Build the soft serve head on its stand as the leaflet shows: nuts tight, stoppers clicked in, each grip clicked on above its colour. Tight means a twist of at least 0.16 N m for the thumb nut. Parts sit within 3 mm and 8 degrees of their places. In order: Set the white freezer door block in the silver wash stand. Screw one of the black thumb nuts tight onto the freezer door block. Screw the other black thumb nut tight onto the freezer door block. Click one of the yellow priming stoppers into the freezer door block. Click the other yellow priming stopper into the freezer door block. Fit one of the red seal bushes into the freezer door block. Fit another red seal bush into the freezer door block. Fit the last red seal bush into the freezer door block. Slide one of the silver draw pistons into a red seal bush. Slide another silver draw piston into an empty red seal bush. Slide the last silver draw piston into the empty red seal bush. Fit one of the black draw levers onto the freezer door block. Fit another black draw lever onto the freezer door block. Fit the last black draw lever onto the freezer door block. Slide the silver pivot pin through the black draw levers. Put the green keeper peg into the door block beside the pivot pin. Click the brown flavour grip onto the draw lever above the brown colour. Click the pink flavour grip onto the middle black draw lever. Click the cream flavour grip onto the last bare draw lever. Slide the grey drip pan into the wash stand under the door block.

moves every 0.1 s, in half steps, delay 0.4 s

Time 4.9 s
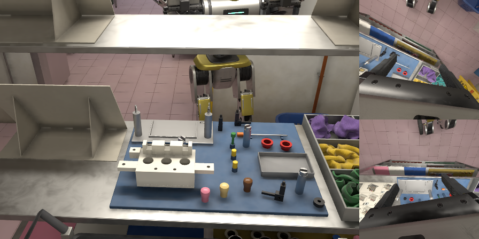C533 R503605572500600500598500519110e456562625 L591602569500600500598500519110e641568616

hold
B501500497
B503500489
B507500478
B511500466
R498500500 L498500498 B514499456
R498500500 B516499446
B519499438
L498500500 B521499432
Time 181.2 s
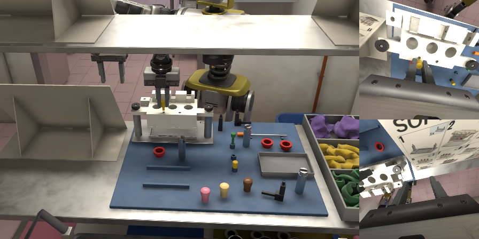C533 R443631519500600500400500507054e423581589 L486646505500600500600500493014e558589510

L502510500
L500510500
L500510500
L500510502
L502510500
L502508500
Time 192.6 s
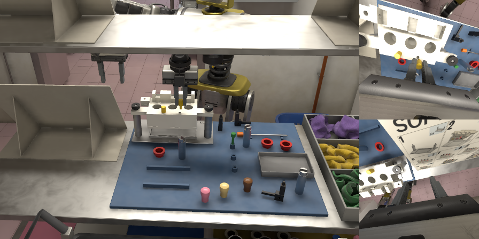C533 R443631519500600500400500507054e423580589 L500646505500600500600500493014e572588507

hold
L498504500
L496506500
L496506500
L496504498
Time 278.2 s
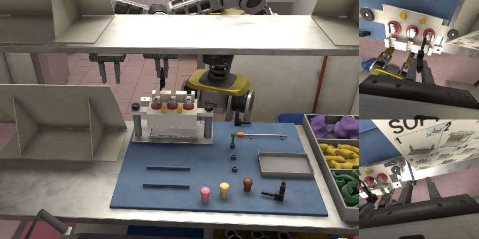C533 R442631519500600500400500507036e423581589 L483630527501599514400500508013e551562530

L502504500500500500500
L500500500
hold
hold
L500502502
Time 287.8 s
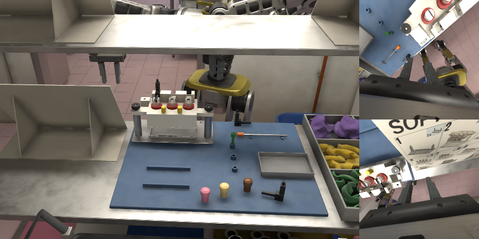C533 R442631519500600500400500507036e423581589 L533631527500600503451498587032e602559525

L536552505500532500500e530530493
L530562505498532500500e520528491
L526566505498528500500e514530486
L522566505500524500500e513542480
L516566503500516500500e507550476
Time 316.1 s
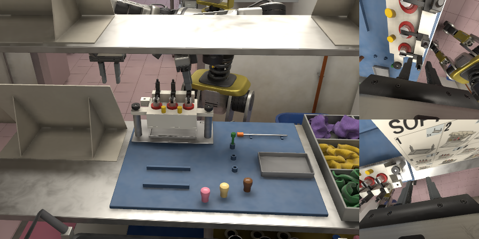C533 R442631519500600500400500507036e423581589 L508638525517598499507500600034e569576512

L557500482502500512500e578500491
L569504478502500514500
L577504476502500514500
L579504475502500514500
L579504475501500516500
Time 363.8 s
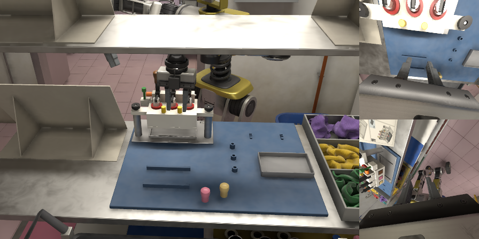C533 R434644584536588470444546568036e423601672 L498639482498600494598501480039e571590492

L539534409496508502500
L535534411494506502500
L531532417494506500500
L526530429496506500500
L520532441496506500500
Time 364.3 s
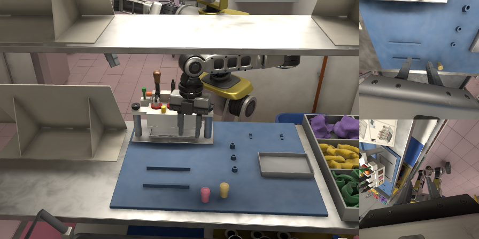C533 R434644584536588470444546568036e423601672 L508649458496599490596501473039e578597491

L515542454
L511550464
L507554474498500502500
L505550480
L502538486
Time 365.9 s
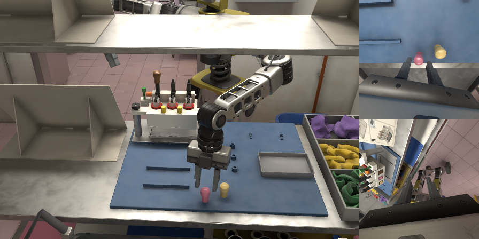C533 R434644584536588470444546568036e423601672 L517672432494599485595501467039e572608490

hold
L500502498
hold
hold
L500502502500500500461
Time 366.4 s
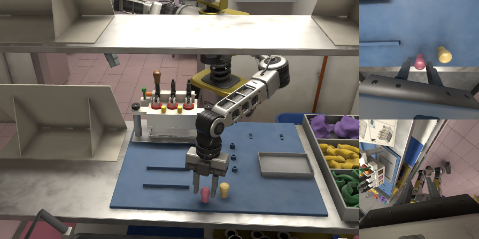C533 R434644584536588470444546568036e423601671 L516677432494599485595501467039e570611490

hold
hold
hold
hold
hold
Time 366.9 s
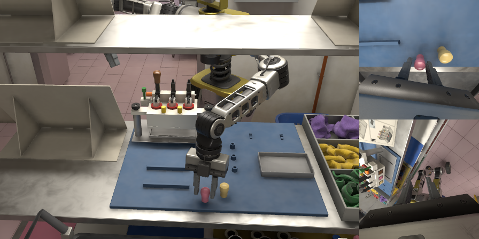C533 R434644584536588470444546568036e423601671 L516677432494599485595501467026e570611490

L500492500
L500480500
L500464500e502476500
L500452502
L500446508
L499446516
L495452530500498498500
L489462546500496498500
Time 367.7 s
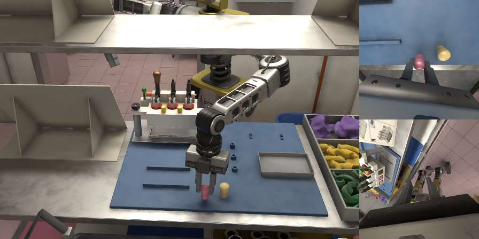C533 R434644584536588470444546568036e423601671 L516673432494599485595501467026e571608490

L484464566500496500500
L481460579502494500500
L479456589502494500500
L477454591502494500500
L477454591502492500500
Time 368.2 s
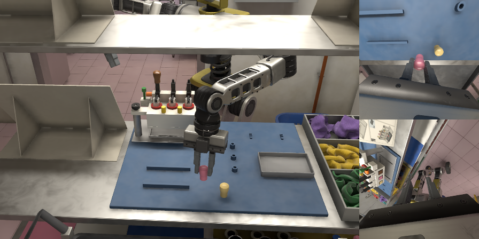C533 R434644584536588470444546568036e423601672 L515660440495599485595500469026e577601490

L475454593502492500500e500472506
L475454593502494500500e494468508
L477454591500494500500
L477454587500492500500
L477452583502492500500
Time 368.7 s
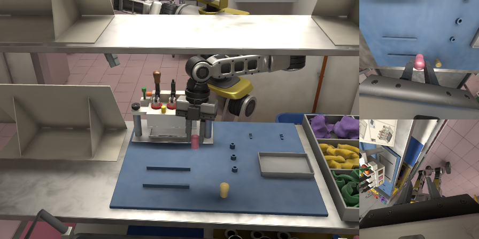C533 R434644584536588470444546568036e423601672 L509648463496599485597500475026e581594492

L477452581502490500500
L477452583502490500500
L477454583500490500500
L477454581500490500500
L480460573500492500500e463462517
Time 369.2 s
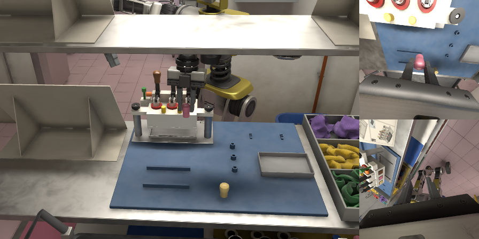C533 R434644584536588470444546568036e423601671 L504636485496599484598501481026e578588493

L482468565502494500500e467466517
L484480562502496500500
L486488562500496500500
L490494560
L492498554
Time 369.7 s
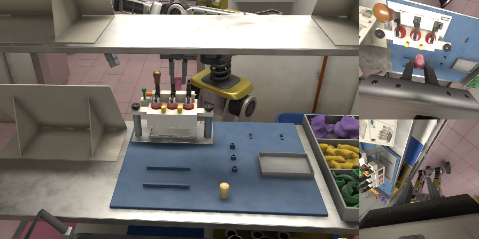C533 R434644584536588470444546568036e423601671 L498624508498599484600501491026e567577497

L495510540
L495520526
L498524514
L498520504
L500512500
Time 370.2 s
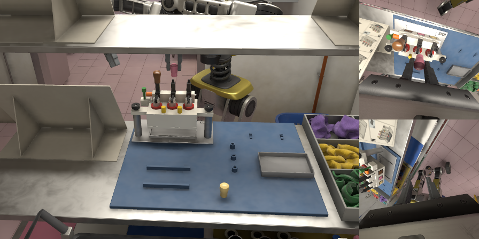C533 R434644584536588470444546568036e423601671 L495621522498599484600501493026e561574500

hold
hold
hold
L498502500
L498504498
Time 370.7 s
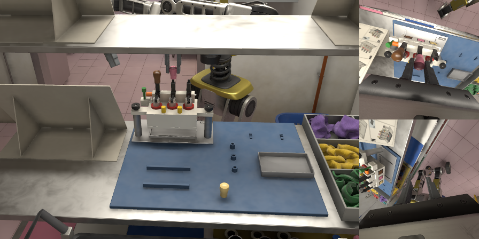C533 R434644584536588470444546568036e423601671 L494626526498599484600501493026e558575500

L498506498
L498508498
L500508500
L500506500
hold
hold
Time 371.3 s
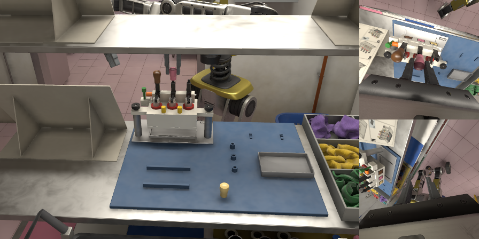C533 R434644584536588470444546568036e423601672 L494627525498599484600501493026e558575500

hold
L500502500
L500506500
L500508500
L500508500
L500508500
L500508500
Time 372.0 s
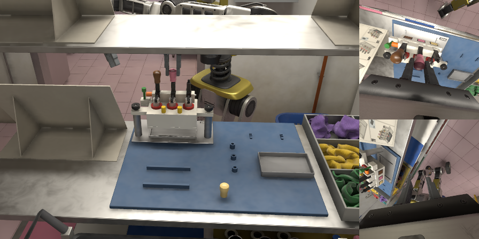C533 R434644584536588470444546568036e423601671 L494628525498599484600501493026e558576499

L500510500
L500510498
L500512498
hold
hold
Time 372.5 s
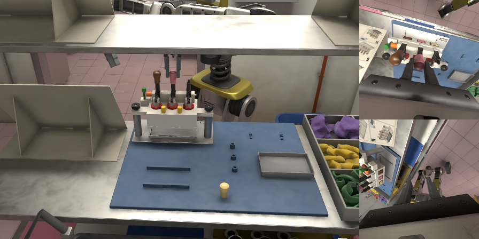C533 R434644584536588470444546568036e423601671 L494630525498599484600501493026e558577499

L500508500
L500506500
L500504500e502494502
L500502500
L500500500
L500496500
L500494500
L500494500
L500496500
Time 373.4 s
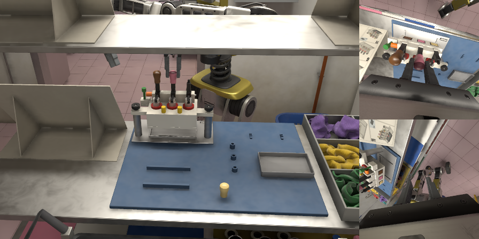C533 R434644584536588470444546568036e423601672 L494630525498599484600501493026e558576499

hold
hold
hold
L500498500
L500500502
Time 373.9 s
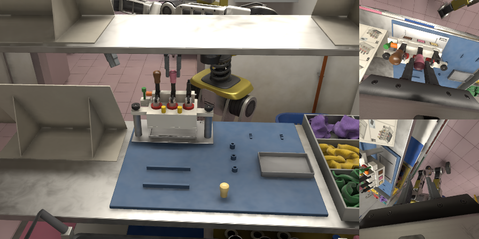C533 R434644584536588470444546568036e423601672 L494629525498599484600501493026e558576499

L500502502
hold
hold
hold
L500500500502500500514
L500500500500500500513
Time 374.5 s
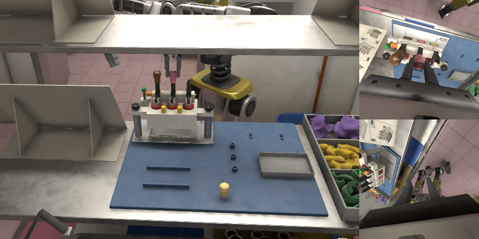C533 R434644584536588470444546568036e423601671 L494629525498599484600501493026e558576499

L500500500500500500500
hold
hold
hold
L500492500
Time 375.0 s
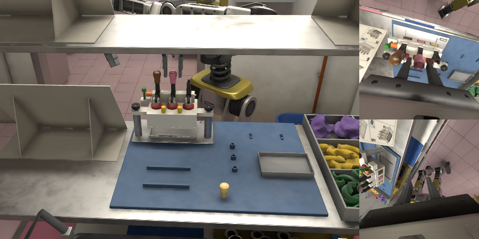C533 R434644584536588470444546568036e423601672 L494629525498599484600501493039e558576499

L500484500
L500470500
L500462498
L502466488
L507480476
L513492460
L520502447
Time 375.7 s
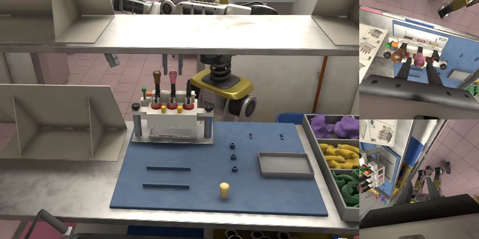C533 R434644584536588470444546568036e423601672 L494626525498599484600501493039e558575500

L522510441
L524514441e538518487
L524520443502502498500e538518489
L524524443
L526532439504502500500
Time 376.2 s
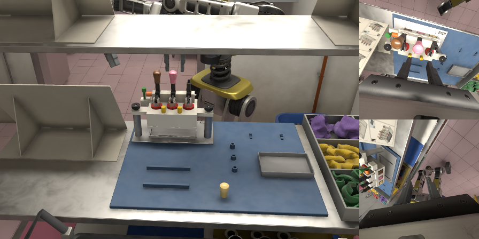C533 R434644584536588470444546568036e423601672 L496621518498599484600501493039e564575499

L528538435506502500500
L532544431506502498500
L534546429504504498500
L534544427504504500500
L534540427504502500500
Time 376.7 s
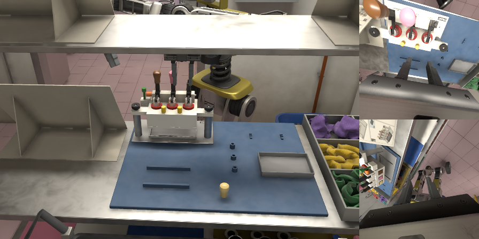C533 R434644584536588470444546568036e423601672 L503627502498599487600501491039e574582495

L534538429504502498500
L532536429504502498500e522516501
L532534425504502500500
L534532423504502500500
L537536419504502500500
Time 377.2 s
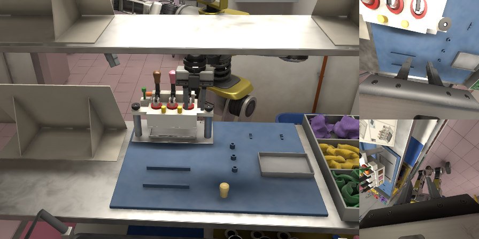C533 R434644584536588470444546568036e423601672 L513640481499600492599500489039e585593493

L539538415504502500500
L539536417504504500500
L536532423
L530532435502502498500
L522534445
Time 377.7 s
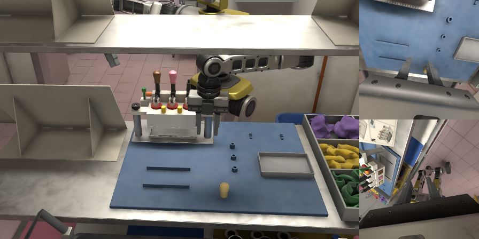C533 R434644584536588470444546568036e423601672 L521648462499600497599500487039e587597493

L513542454
L511550462500502500500
L507552472
L503546480
L500534488
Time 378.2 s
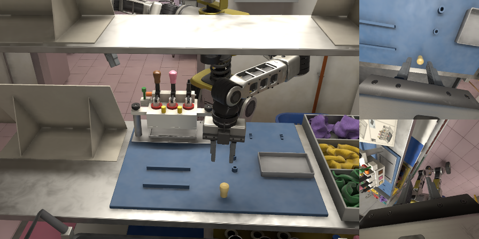C533 R434644584536588470444546568036e423601672 L530659442500600500599500484039e582602491

L500522494
L500512498
hold
L500500500
hold
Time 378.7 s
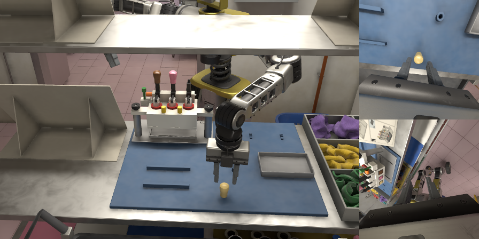C533 R434644584536588470444546568036e423601672 L531670436500600500599500483039e579607490

hold
L500506500
L498514502
L498522502
L498526502e494502500
L500522502
L498514502
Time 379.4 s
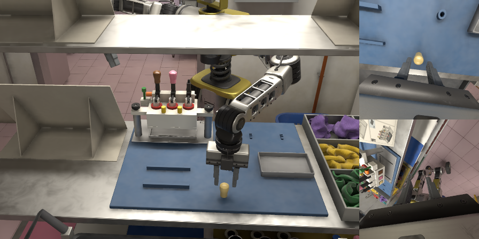C533 R434644584536588470444546568036e423601671 L531671436500600500599500484039e578608490

L500508502
L500504500
hold
hold
L500500500500500500461
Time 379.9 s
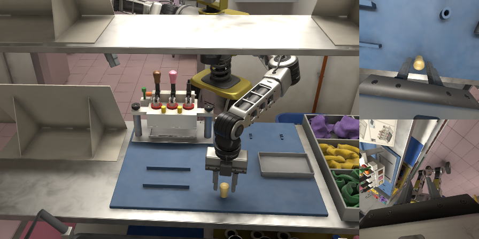C533 R434644584536588470444546568036e423601671 L531677437500600500599500484039e578609490

hold
hold
hold
hold
hold
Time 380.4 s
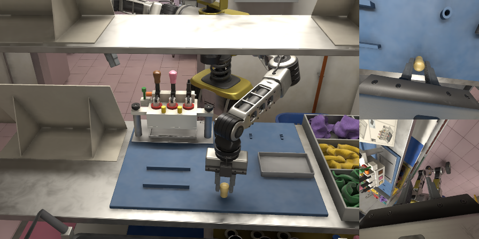C533 R434644584536588470444546568036e423601671 L531678437500600500599500484026e578609490

L500492500
L500482500
L500466502
L500454504
L498446508
L495446516
L491452530500498500500
L487458544
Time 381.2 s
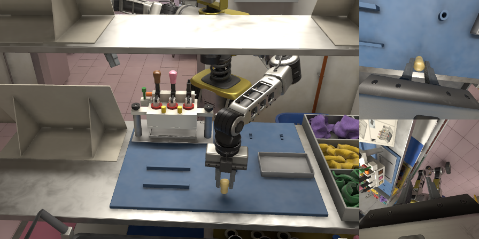C533 R434644584536588470444546568036e423601671 L531671437500600500599500484026e579606490

L484460560500498500500
L482458571502498500500
L479456581502498500500
L477454587502498500500
L473450591502498500500
